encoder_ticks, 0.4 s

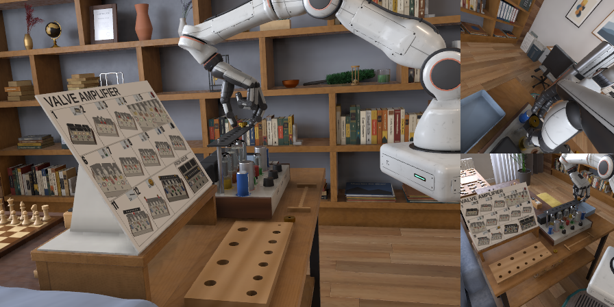R joints 34 49 57 -69 136 100, 503 -403 991, 0 0 -100, -99 10 0, 36, tips 21 38 177, 34 95 178, 9 95 178, -14 58 92, -30 56 82. Torso joints 533. Base. Camera 700 1028 1178, -10 -98 -20, -99 12 -6
2439,2605,2692,1264,3601,3184,36,21,38,177,34,95,178,9,95,178,-14,58,92,-30,56,82,533,0,0,2048

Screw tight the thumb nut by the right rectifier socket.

2417,2554,2780,1286,3470,3162,36,21,37,177,34,96,178,9,95,178,-14,57,93,-30,55,85,533,0,0,2048
